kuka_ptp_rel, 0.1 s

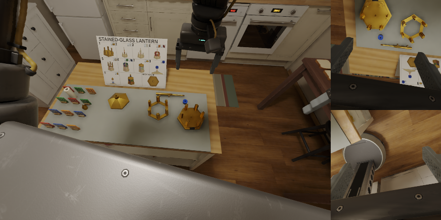R joints -26 135 30 127 -61 28 157, 403 -378 398, 0 0 -100, 0 -100 0, 110. L joints 131 1 -114 100 -59 36 -166, 469 12 416, 1 0 -100, -7 100 0, 99. Torso joints 837. Base. Head 15 59. Camera 114 16 717, 50 13 -86, 26 -97 0

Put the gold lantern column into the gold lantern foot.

R: PTP_REL {A1 0.14, A2 -0.15, A3 -0.08, A4 0.10, A5 -0.06, A6 -0.03, A7 -0.07}
L: PTP_REL {A1 -1.98, A2 0.86, A3 -0.86, A4 0.64, A5 0.06, A6 -3.59, A7 3.79}
L: GRIP(66.1)
